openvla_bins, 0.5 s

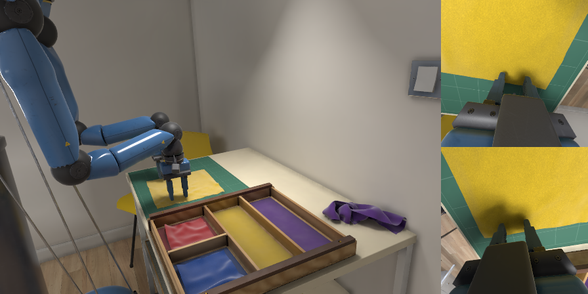R -148 167 1050, 6 95 31, 92 -17 34, 40. L -223 112 1237, 6 95 31, -92 18 -36, 40. Base. Camera 1286, -7 -95 -31

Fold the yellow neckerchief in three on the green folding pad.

129 134 129 128 130 129 107 128 134 127 128 131 129 110 128 128 128
